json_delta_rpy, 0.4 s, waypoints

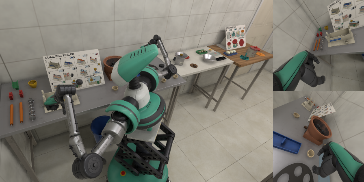R 251 -619 149, 7 -5 -100, 83 55 3, 24, tips 15 20 124, 15 74 126, 6 43 74, -10 40 66, -21 39 60. L 400 315 236, 0 0 -100, -100 10 0, 30, tips 15 -16 124, 15 -77 126, 7 -44 74, -10 -40 66, -21 -39 59. Base. Camera -156 779 920, 23 -74 -63, -93 -36 9

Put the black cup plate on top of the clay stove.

{"right": {"position": {"x": -61.8, "y": -66.3, "z": -66.1}, "rotation": {"roll": 5.5, "pitch": 0.5, "yaw": -9.1}, "thumb": {"thumb_x": -0.1, "thumb_y": 0.1, "thumb_z": 0.0}, "index": {"index_x": -0.1, "index_y": -1.2, "index_z": 0.0}, "middle": {"middle_x": -0.2, "middle_y": 0.5, "middle_z": 0.0}, "ring": {"ring_x": 0.0, "ring_y": 0.1, "ring_z": 0.0}, "little": {"little_x": 0.2, "little_y": -0.1, "little_z": 0.1}}, "left": {"position": {"x": 0.7, "y": -0.1, "z": 0.0}, "thumb": {"thumb_x": 0.1, "thumb_y": -0.1, "thumb_z": 0.0}, "index": {"index_x": 0.0, "index_y": -0.1, "index_z": 0.0}, "middle": {"middle_x": 0.0, "middle_y": 0.0, "middle_z": 0.1}, "ring": {"ring_x": -0.1, "ring_y": 0.5, "ring_z": -0.3}, "little": {"little_x": -0.4, "little_y": -0.2, "little_z": -0.2}}, "base": {"forward": 0.0, "left": -0.1, "turn_left": 0.0}}
